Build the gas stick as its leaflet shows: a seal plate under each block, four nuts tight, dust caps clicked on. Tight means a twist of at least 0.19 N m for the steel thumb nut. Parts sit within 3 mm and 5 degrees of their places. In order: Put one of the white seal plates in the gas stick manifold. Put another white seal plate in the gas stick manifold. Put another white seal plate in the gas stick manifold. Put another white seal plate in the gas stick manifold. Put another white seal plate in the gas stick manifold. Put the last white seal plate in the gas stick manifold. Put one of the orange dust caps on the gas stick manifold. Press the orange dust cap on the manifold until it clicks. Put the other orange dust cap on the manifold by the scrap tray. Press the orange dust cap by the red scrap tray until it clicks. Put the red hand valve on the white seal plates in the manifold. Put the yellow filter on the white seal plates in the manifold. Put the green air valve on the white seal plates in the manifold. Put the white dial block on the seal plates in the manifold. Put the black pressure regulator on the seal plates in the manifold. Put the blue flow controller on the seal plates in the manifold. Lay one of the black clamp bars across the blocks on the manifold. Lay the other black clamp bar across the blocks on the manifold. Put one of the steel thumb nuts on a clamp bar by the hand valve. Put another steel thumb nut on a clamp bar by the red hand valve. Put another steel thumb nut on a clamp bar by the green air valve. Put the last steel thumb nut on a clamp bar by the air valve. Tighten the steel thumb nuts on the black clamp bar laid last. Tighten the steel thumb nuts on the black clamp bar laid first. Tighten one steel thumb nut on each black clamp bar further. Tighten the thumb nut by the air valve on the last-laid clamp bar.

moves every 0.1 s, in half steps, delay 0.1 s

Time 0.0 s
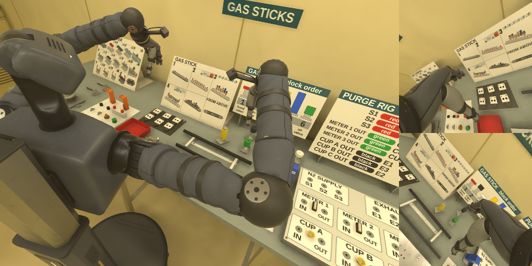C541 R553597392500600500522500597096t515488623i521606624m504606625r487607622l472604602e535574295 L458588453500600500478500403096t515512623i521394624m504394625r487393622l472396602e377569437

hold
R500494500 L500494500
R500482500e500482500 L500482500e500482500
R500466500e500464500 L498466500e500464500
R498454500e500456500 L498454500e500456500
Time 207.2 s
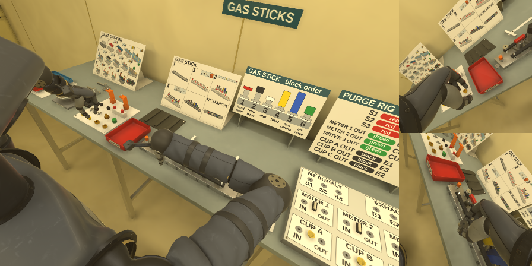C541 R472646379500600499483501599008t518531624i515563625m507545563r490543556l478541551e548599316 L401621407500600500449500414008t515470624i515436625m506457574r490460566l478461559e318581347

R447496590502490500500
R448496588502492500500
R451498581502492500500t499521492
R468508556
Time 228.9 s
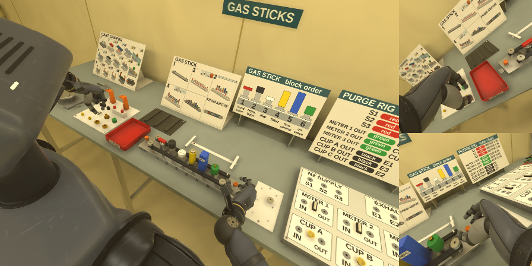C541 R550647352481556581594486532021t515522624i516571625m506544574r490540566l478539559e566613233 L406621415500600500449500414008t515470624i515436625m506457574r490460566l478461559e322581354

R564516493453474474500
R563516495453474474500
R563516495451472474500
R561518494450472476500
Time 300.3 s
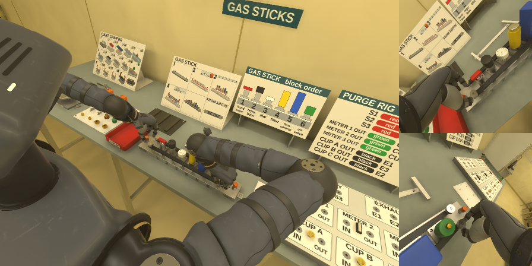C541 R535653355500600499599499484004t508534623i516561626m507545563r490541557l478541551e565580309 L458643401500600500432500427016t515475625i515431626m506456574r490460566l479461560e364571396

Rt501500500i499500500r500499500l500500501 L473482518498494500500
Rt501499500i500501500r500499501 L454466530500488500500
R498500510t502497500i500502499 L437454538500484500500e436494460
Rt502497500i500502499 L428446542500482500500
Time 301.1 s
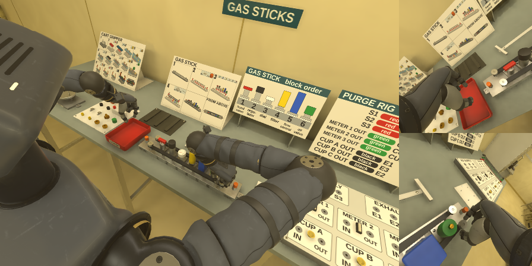C541 R534650356501600500599499486017t512525623i515569625m507545567r490541561l478540553e565576309 L435626414500600500447500415016t515475625i515431626m506456574r490460566l479461560e341574381

R527456482500464500500m499501504r500500504l501499506e524456444
R537460474500450500500t502500501i500499500m500498504r500501503e537466416 L498498500
R540462473500444502500m500499504r500501503e536474402
R540462473500442502500r500500502e536490387
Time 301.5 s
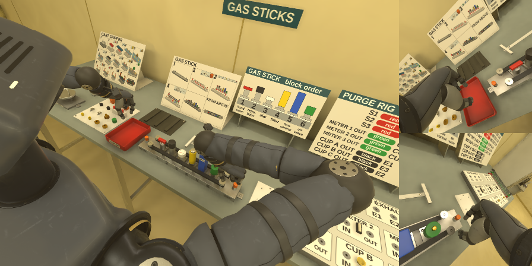C541 R542641351500600500598500520016t515525624i515569625m506543572r490541564l479539559e571568293 L434625415501600500449500414016t515475625i515431626m506456574r490460566l479461560e340574380

R539462475500442500500e532502378
R539462475500444498500
R540462473500442500500r500499501
R540462473500442500500
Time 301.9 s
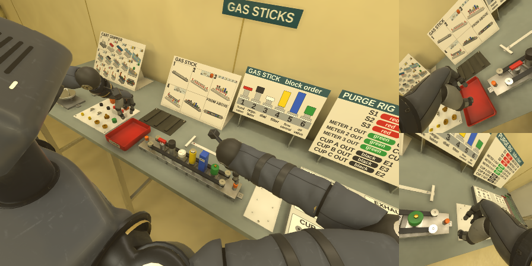C541 R550632346500600500580500559016t515525625i515569625m506544574r490541566l479539559e576569266 L433625415501600500449500414016t515475625i515431626m506456574r490460566l479461560e340574380

R537464474500444500500
R532468479500452500500
R525476483500464500500
R515486491500478500500
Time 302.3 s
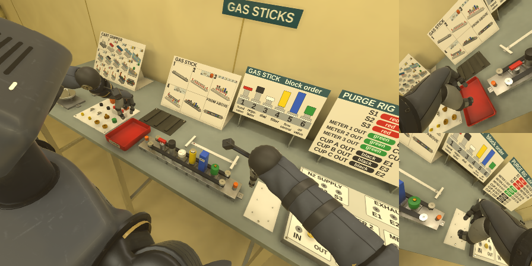C541 R557625341500600500555500584016t515525625i515569625m506544574r490540566l479539559e575575245 L433625415501600500449500414016t515475625i515431626m506456574r490460566l479461560e340574380

R507494498
hold
R500500500500500500500
hold
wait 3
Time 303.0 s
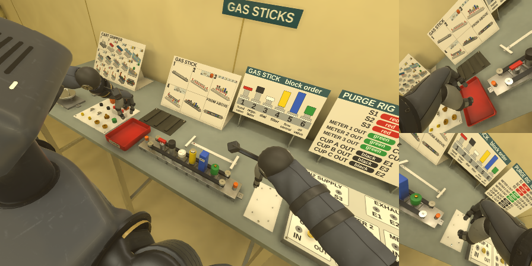C541 R558625341500600500551500586016t515525625i515569625m506544574r490540566l479539559e575576243 L433625415501600500449500414016t515475625i515431626m506456574r490460566l479461560e340574380

L502500500
hold
hold
hold
hold
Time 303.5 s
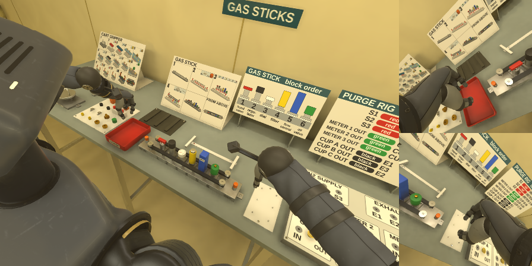C541 R558625341500600500551500586016t515525625i515569625m506544574r490540566l479539559e575576243 L434625415501600500449500414016t515475625i515431626m506456574r490460566l479461560e341574380

hold
hold
hold
hold
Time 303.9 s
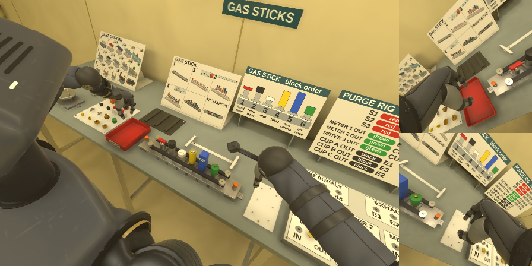C541 R558625341500600500551500586016t515525625i515569625m506544574r490540566l479539559e575576243 L434625415501600500449500414016t515475625i515431626m506456574r490460566l479461560e341574380

hold
hold
hold
hold
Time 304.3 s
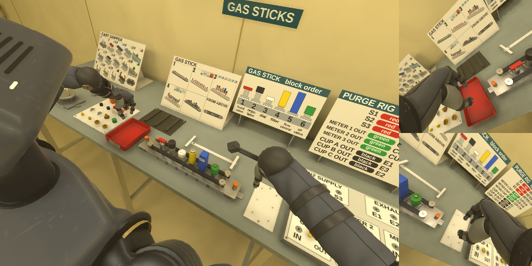C541 R558625341500600500551500586016t515525625i515569625m506544574r490540566l479539559e575576243 L434625415501600500449500414016t515475625i515431626m506456574r490460566l479461560e341574380

done
